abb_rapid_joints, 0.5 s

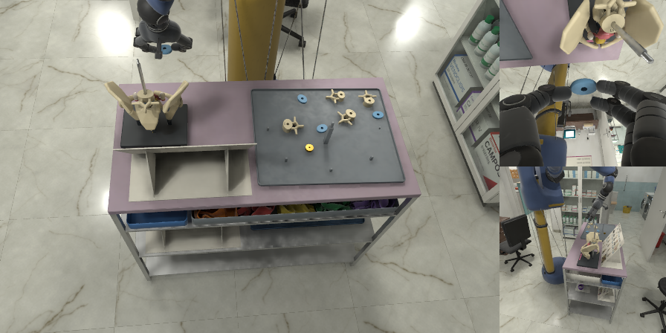R joints 39 120 -62 118 -84 29 -136, 180 -729 1248, -35 27 -89, -70 -71 6, 34, tips 0 -29 159, 15 30 161, -15 24 159. Torso joints 945. Base. Camera 1013 -1221 2159, -34 38 -86, 67 74 6
MoveAbsJ [38.6,120.5,-62.5,117.7,-83.7,28.9,-136.1], vmax, fine, tool0;
g_MoveTo 33.7;
Set_thumb [0.0,-29.3,158.9];
Set_index [15.2,30.1,160.6];
Set_middle [-15.2,23.7,158.6];
Set_torso [944.5];
Set_base [0.0,0.0,0.0];

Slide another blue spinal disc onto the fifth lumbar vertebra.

MoveAbsJ [26.4,122.5,-58.0,106.6,-82.7,32.0,-148.4], vmax, fine, tool0;
g_MoveTo 18.3;
Set_thumb [0.0,-23.8,156.6];
Set_index [15.2,21.1,157.6];
Set_middle [-15.2,22.7,158.6];
Set_torso [946.6];
